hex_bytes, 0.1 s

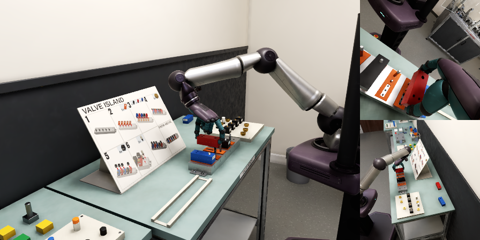R 95 364 956, 0 100 0, 86 0 -51, 79, tips 15 1 125, 24 95 126, 6 95 126, -10 43 56, -22 42 51. Base. Camera 472, -1 29 96, 100 3 0

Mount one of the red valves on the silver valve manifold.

800803808800800800558800800800800800800800800800800800800800800800800800800
